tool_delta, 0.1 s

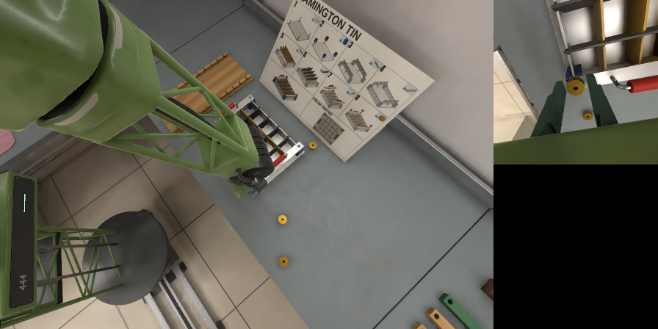R -30 642 146, 0 100 0, 74 0 67, 34. Base. Camera 1556, -7 95 31, 100 7 0

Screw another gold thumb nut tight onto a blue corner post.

R500500498500500500500 B500500500
